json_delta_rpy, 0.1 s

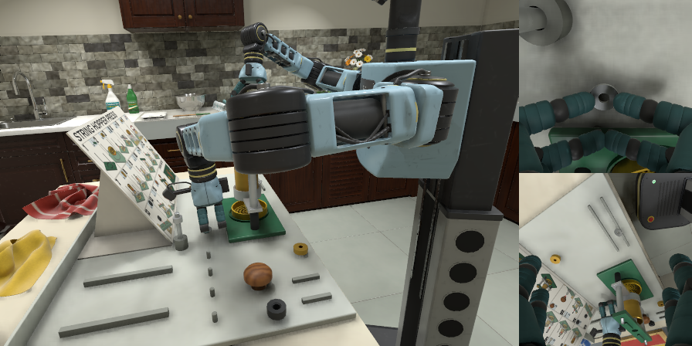R 436 -200 250, 3 26 -97, -99 13 0, 112, tips 18 -66 131, 19 66 131, -19 66 131, -19 -66 131. L 457 174 20, -8 -4 -100, 39 -92 0, 13, tips 18 13 109, 19 -16 109, -19 -7 108, -19 6 108. Base. Camera 229 754 377, 19 -92 -34, -98 -18 -4

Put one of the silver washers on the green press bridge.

{"left": {"position": {"x": 0.1, "y": -0.4, "z": 4.3}, "grip": 0.00}}
